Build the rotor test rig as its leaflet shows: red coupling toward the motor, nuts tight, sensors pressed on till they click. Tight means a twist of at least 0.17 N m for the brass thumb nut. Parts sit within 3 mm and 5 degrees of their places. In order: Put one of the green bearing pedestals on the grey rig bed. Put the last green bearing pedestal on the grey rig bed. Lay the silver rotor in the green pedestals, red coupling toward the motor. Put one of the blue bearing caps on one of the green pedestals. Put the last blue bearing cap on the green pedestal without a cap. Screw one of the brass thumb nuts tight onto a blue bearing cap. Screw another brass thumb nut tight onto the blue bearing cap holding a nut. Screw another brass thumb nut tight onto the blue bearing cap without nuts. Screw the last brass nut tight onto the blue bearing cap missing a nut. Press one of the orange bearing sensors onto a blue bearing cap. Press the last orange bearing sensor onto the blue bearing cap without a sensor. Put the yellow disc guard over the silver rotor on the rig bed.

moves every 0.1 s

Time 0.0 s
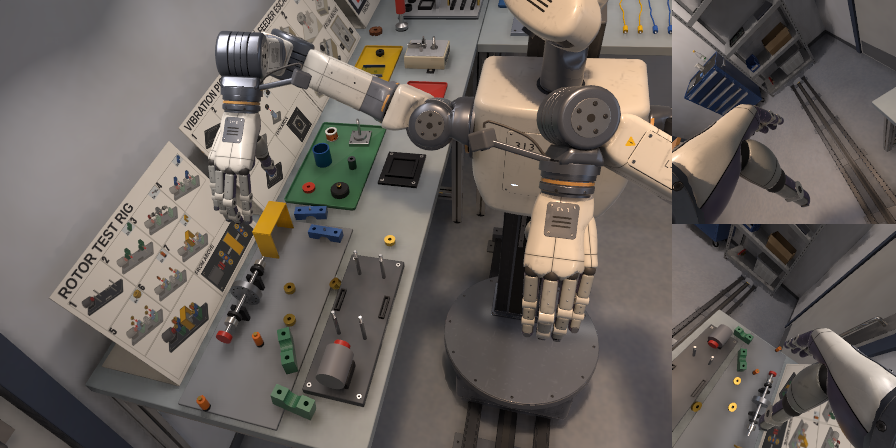C547 R437656415500600500470500405096t515488623i521606624m504606625r487607622l472604602e445649509 L536654352500600500530500595096t515512623i521394624m504394625r487393622l472396602e612649359

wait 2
Ri501500500r500489501l500498501
Ri502500500m501500500r500458494l502476507
Ri502500500m502500500r502437467l506446496
Rr503450448l507440468
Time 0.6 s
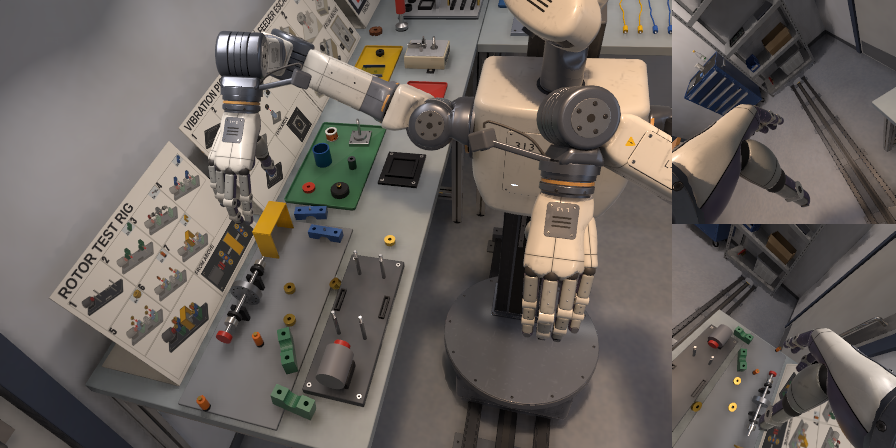C547 R437656415500600500470500405096t515488623i523605624m505606625r488561613l474576609e445649509 L536654352500600500530500595096t515512623i521394624m504394625r487393622l472396602e612649359

Rl505462455
Rl501489465
Rl500500486
Rt500501500i500499500m500499500r500501495l500501494
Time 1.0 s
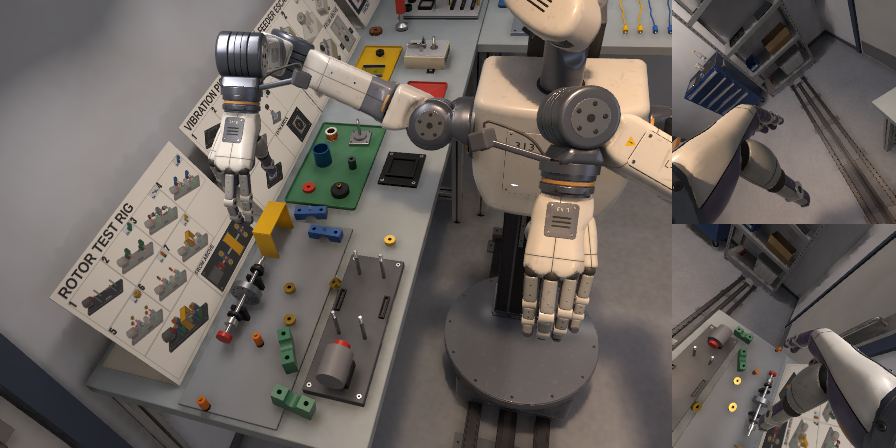C547 R437655415500600500470500405096t515488623i523606624m506606625r490539571l478538563e445649509 L536654352500600500530500595096t515512623i521394624m504394625r487393622l472396602e612649359

R500506495500497500500t500505501i500495501m500498500
R501515488501491500500t500518504i500488503m500491501r500500496l501501497
R501527478502484501500t500509502i500495501m500497500r500500499
R501537469502478501500t500498500i501502500m500499500l500501500
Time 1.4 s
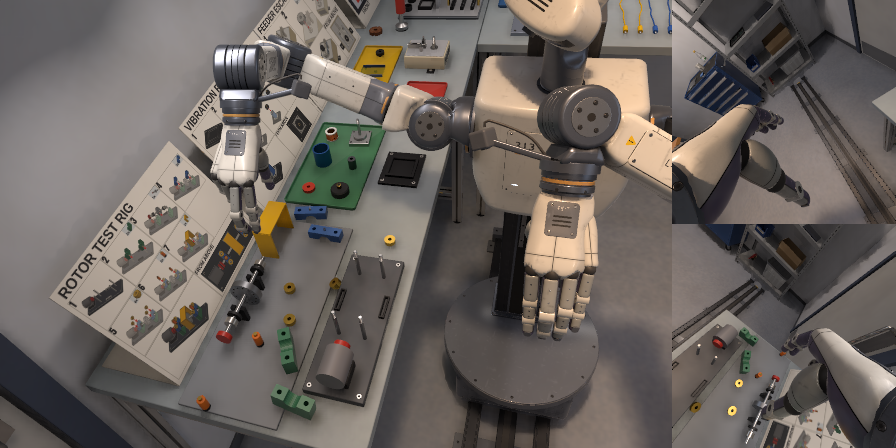C547 R437661410499600502481501402083t515500626i523596627m506600626r490540566l479539559e443651506 L536654352500600500530500595096t515512623i521394624m504394625r487393622l472396602e612649359

R501542464502475501500l500500501
R501545462502473501500
R502546461502472502500
R502545462502472502500
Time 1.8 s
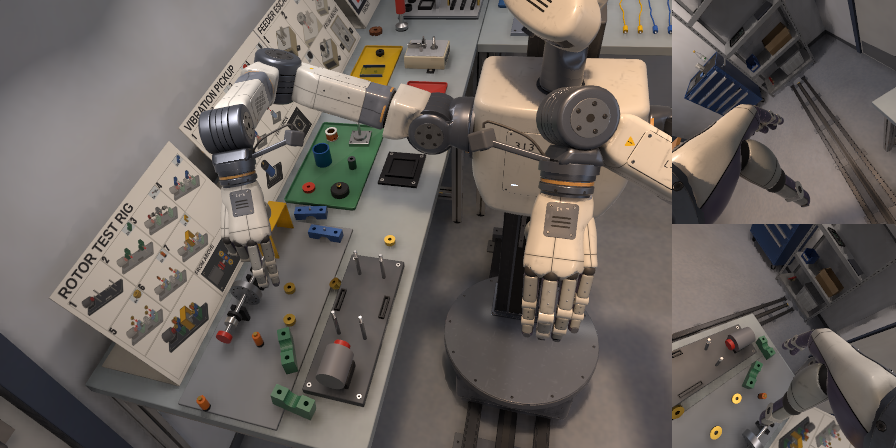C547 R438678396497600505517505402094t515492624i524602626m506602626r490540566l479539560e439651495 L536654352500600500530500595096t515512623i521394624m504394625r487393622l472396602e612649359

R502546461501472502500
R502545461501473501500
R502546461502472501500
R502545461502472502500
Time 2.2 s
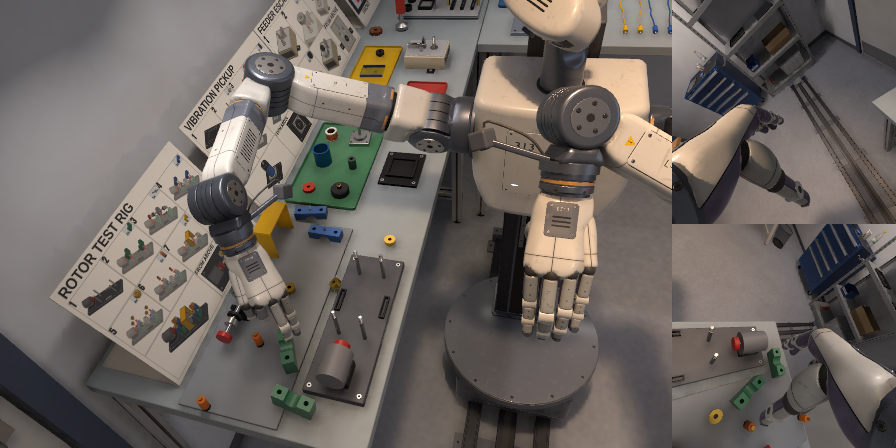C547 R438697381493600506553509416094t515492624i524602626m506602626r490540566l479539560e438645477 L536654352500600500530500595096t515512623i521394624m504394625r487393622l472396602e612649359

R502546461501472502500
R502547461501472501500
R502544464502474501500
R502540467502476501500
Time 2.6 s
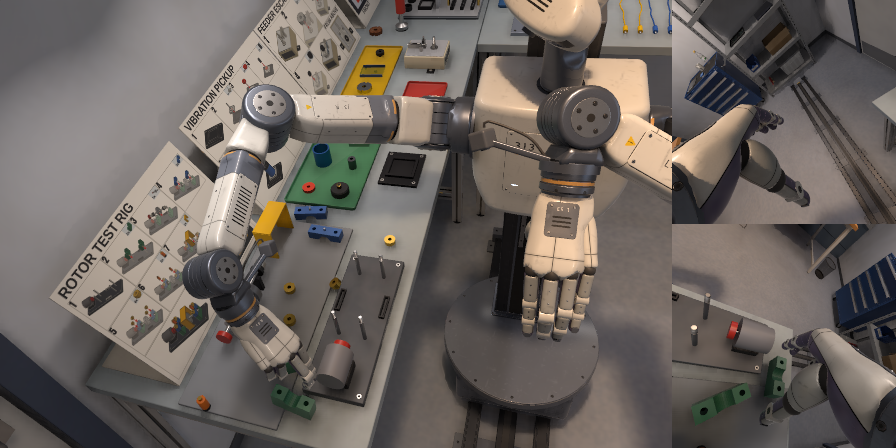C547 R439715365489599506580512442094t515492624i524602626m506602626r490540566l479539560e440648451 L536654352500600500530500595096t515512623i521394624m504394625r487393622l472396602e612649359

R502531475501481501500
R502521483500487501500
R501511491500493501500
hold
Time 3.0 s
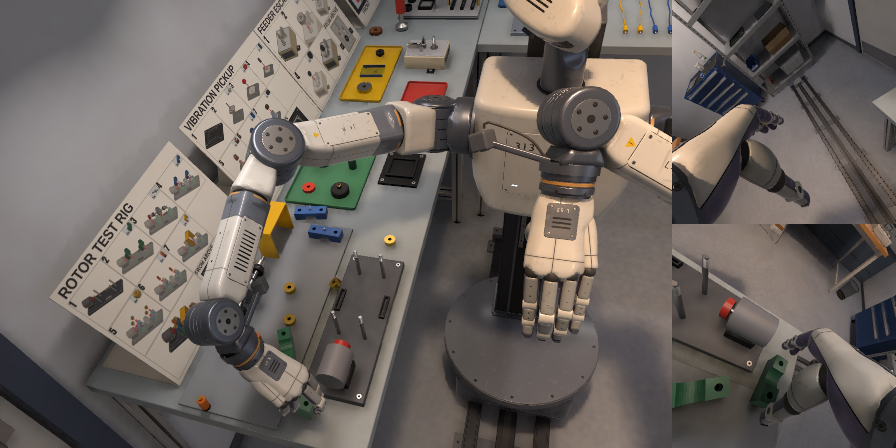C547 R439725357487599505590514459094t515492624i524602626m506602626r490540566l479539560e443654437 L536654352500600500530500595096t515512623i521394624m504394625r487393622l472396602e612649359

hold
hold
hold
R498507500
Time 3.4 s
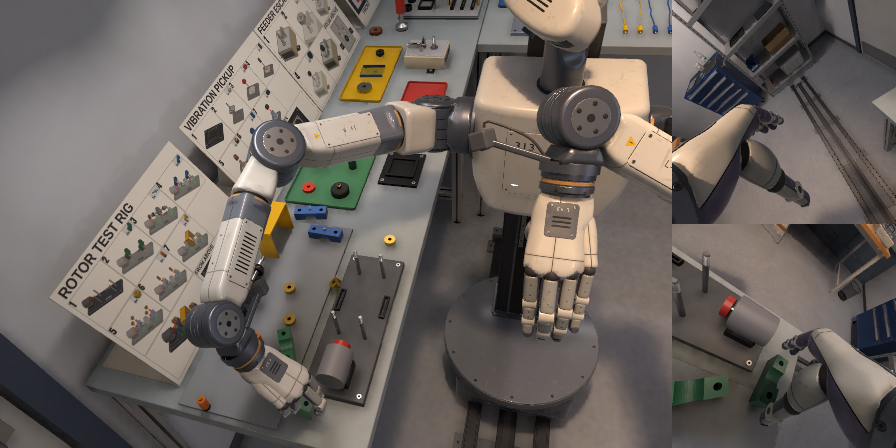C547 R439725357487599504590514460094t515492624i524602626m506602626r490540566l479539560e443654437 L536654352500600500530500595096t515512623i521394624m504394625r487393622l472396602e612649359

R497515500e501503498
R497517500e502502497
R499512500e502500497
R500506500e501501499
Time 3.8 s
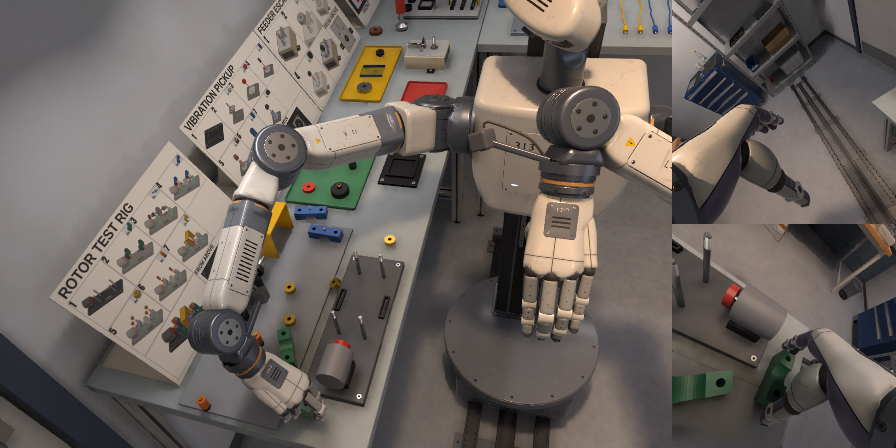C547 R438731357487599505590514459094t515492624i524602626m506602626r490540566l479539560e443655436 L536654352500600500530500595096t515512623i521394624m504394625r487393622l472396602e612649359

R500503500499500500500e500500500
hold
hold
hold
Rt500504500i500497500m500496500
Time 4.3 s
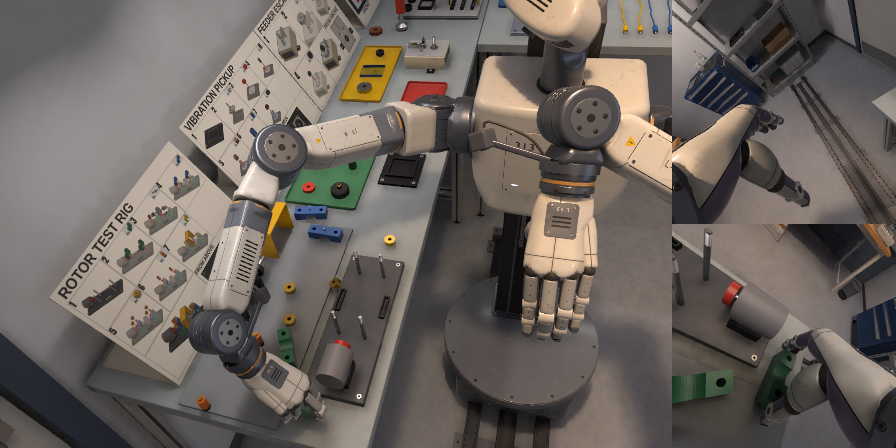C547 R438731357487599504590514459094t515493624i524602626m506602626r490540566l479539560e443655436 L536654352500600500530500595096t515512623i521394624m504394625r487393622l472396602e612649359

hold
Rt500504500i500497500m500496500
Rt500504500i500497500m501496500
Rt500504500i500497500m501495500
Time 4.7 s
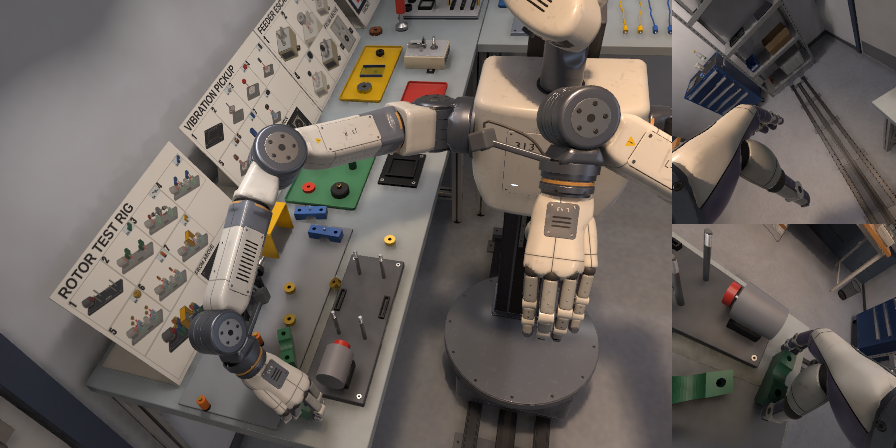C547 R438731357487599504590514459082t515499625i524596626m506596626r490540566l479539560e443655436 L536654352500600500530500595096t515512623i521394624m504394625r487393622l472396602e612649359

Rt500504500i500497500m500495500
Rt500504500i500497500m500495500
Rt500504500m500495500
Rt500499500i500497500m500501500
Rm500501500
Ri500497500
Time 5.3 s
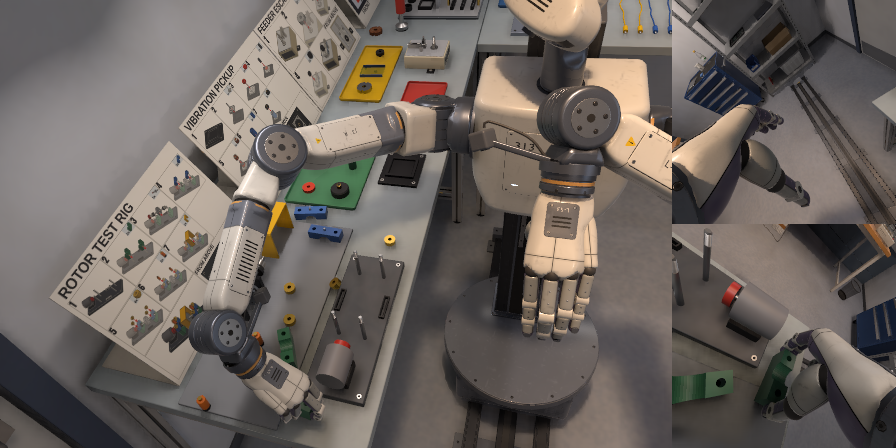C547 R438731357487599504590514459077t515500625i524592626m506593626r490540566l479539560e443655436 L536654352500600500530500595096t515512623i521394624m504394625r487393622l472396602e612649359

Rt500513500i499497500m500494499r500500499l500500499
R500499501t501527499i499490501m500487499r500500497l500500497
Rt502537496i499484500m499482498l501500497
R500493500i499483500r500500497
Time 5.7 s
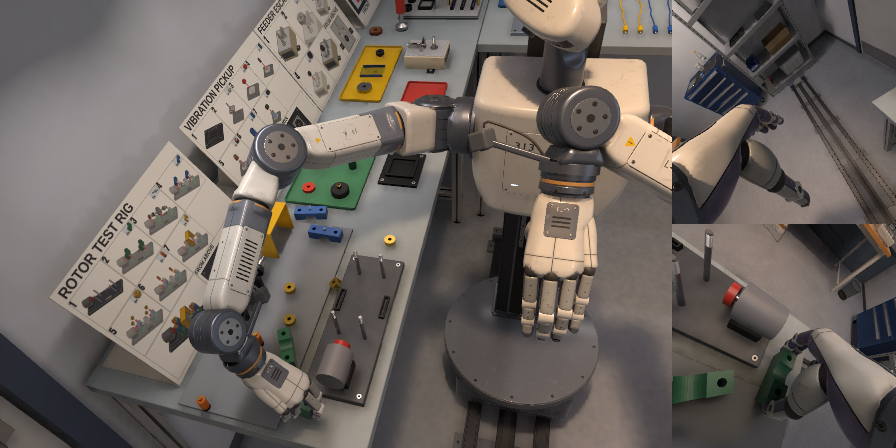C547 R438731358487599504590514459072t515504625i524591626m506591625r490540563l479539557e443655436 L536654352500600500530500595096t515512623i521394624m504394625r487393622l472396602e612649359

R500484500t502535495i499481499m500481497r500500497l501501497
R500473499r500500497
R501466500r500500497l500500498
R502463502r500500497l500500498
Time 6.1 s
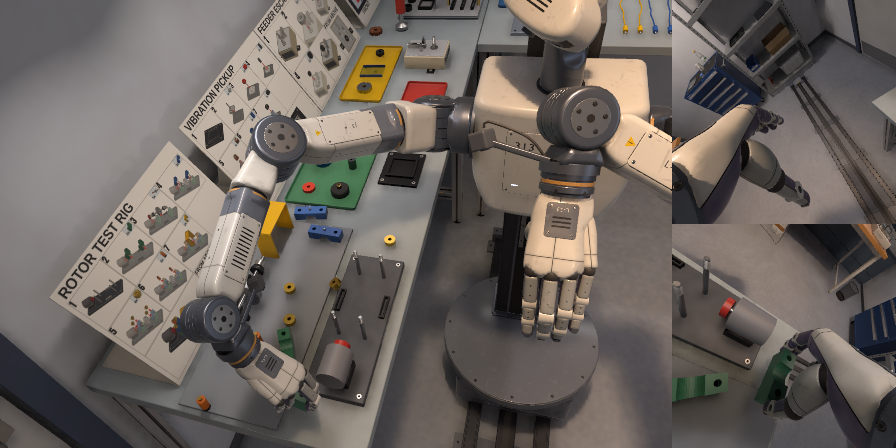C547 R438720357487599504590514459072t515504625i524591626m507591625r490540560l479540554e444652437 L536654352500600500530500595096t515512623i521394624m504394625r487393622l472396602e612649359

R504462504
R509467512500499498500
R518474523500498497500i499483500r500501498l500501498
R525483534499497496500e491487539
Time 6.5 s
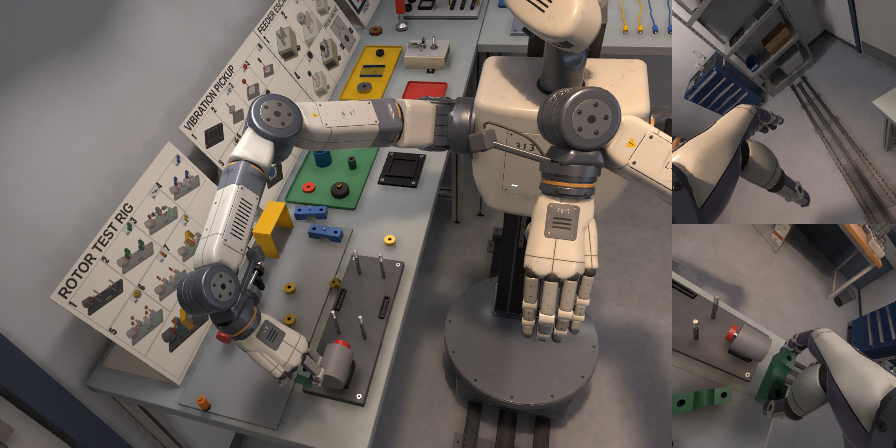C547 R444708364489599503591511461072t515504625i524591626m507591625r491540557l479540552e443646444 L536654352500600500530500595096t515512623i521394624m504394625r487393622l472396602e612649359

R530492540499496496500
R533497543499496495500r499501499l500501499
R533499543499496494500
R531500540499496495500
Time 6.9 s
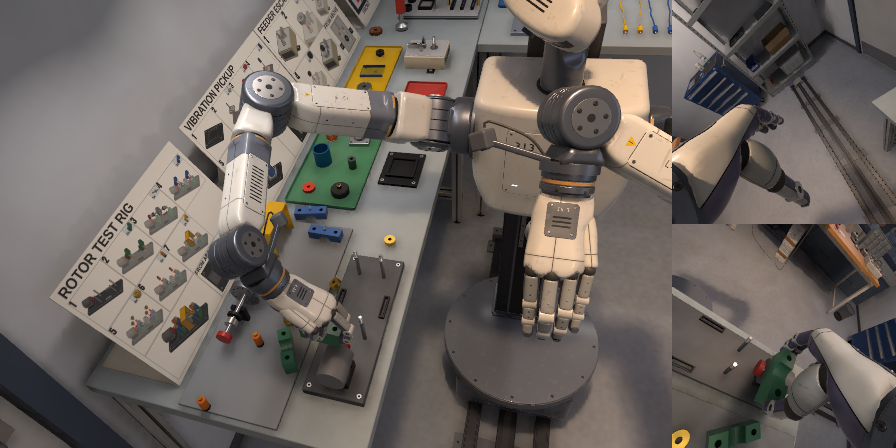C547 R457707380495600500594504466072t515504625i524591626m507591625r490541556l478542551e439645463 L536654352500600500530500595096t515512623i521394624m504394625r487393622l472396602e612649359

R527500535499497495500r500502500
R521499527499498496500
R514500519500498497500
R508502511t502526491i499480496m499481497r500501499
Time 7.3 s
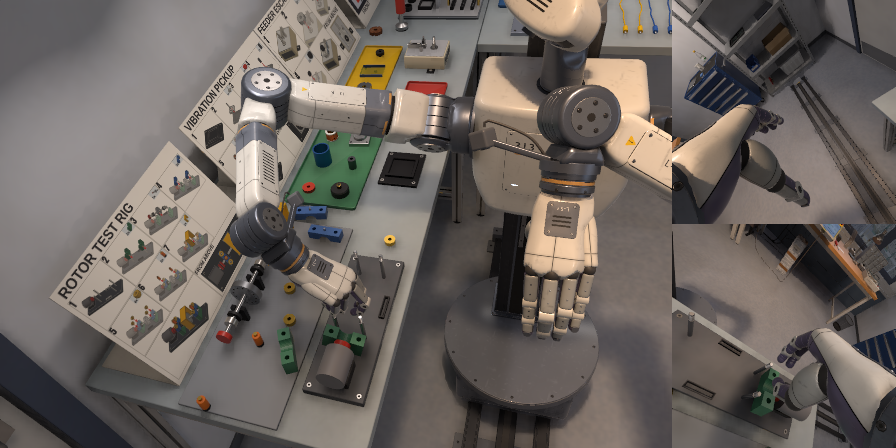C547 R465707391500600499595500469020t517538620i523574626m506573622r490543556l478542551e436650475 L536654352500600500530500595096t515512623i521394624m504394625r487393622l472396602e612649359

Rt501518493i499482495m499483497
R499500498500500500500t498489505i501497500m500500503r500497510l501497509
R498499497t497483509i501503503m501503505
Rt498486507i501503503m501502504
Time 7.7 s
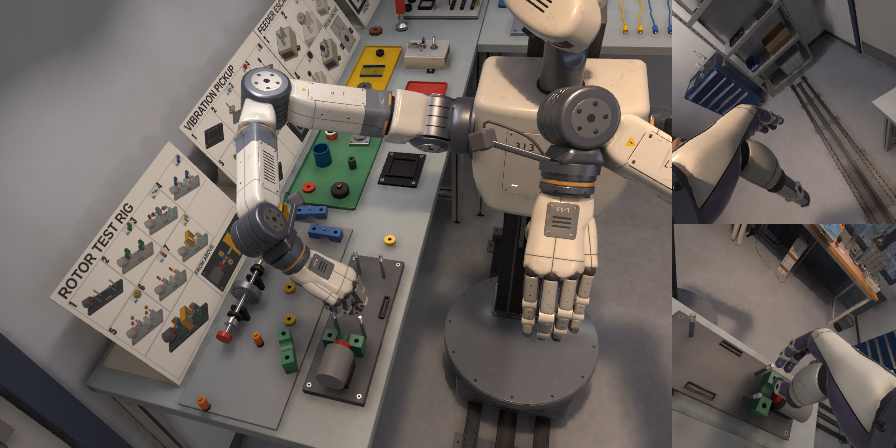C547 R465707390500600499595500469016t515534624i523565625m506566625r490540565l479539559e436651475 L536654352500600500530500595096t515512623i521394624m504394625r487393622l472396602e612649359

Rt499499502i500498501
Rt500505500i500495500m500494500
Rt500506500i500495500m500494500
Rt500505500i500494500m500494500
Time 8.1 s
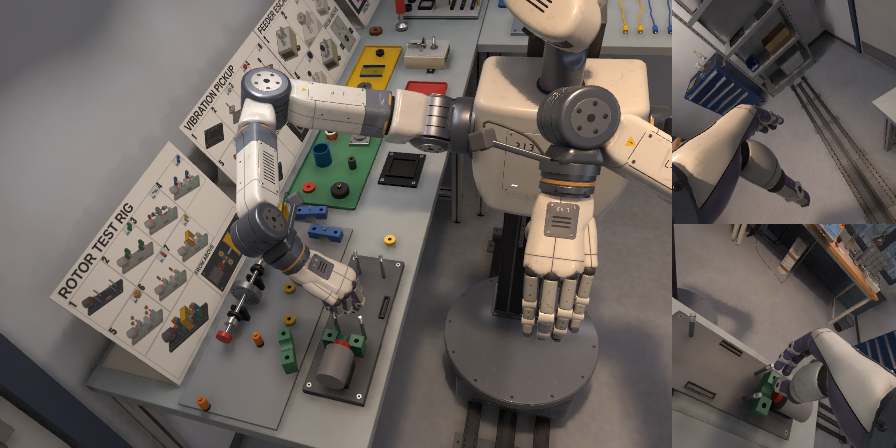C547 R465707390500600499595500469006t515538624i523560626m507559626r490540566l479539560e436651475 L536654352500600500530500595096t515512623i521394624m504394625r487393622l472396602e612649359

Rt500504500i500494500m500494500
Rt500496500i500503500m500504500
Rt500480500i500517500m500517500
Rt500468500i500524500m500529500
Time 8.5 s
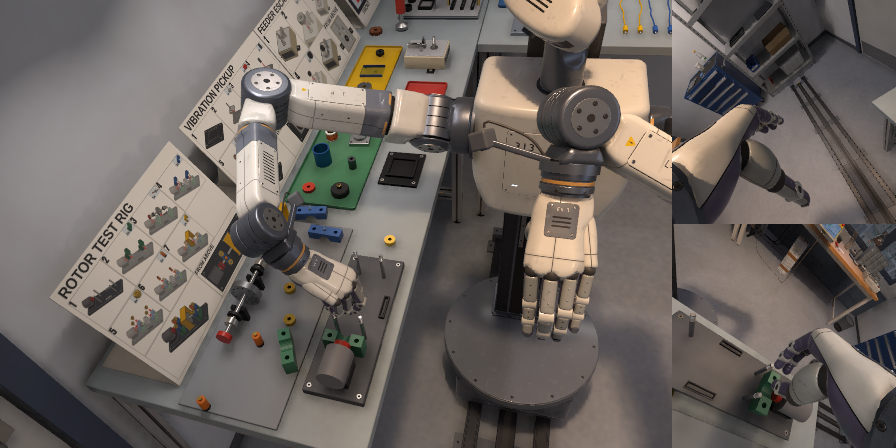C547 R465707390500600499595500469024t515528625i524568626m507568626r490540566l479539560e436651475 L536654352500600500530500595096t515512623i521394624m504394625r487393622l472396602e612649359

Rt500462500i500534500m500531500
Rt500472500i500526500m500528499
Rt500482499
Rt500493499i500507499
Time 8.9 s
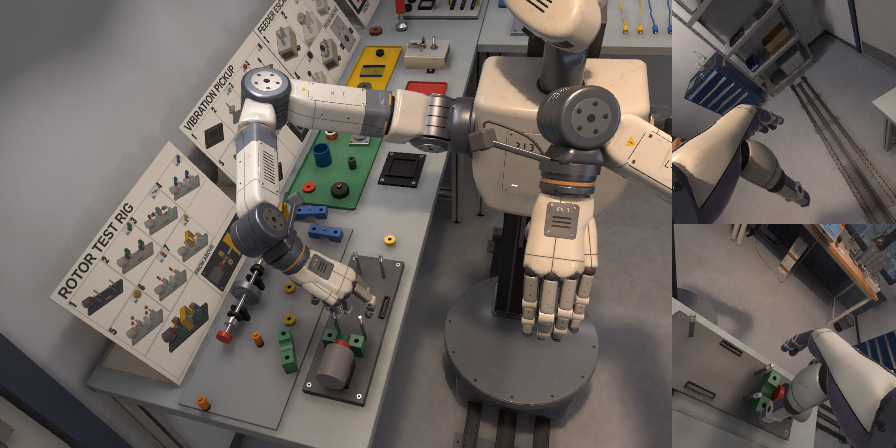C547 R465707390500600499595500469091t515493625i524598626m507600625r490540566l479539560e436651475 L536654352500600500530500595096t515512623i521394624m504394625r487393622l472396602e612649359

hold
R500499500
R500495499i500501500
R499493497
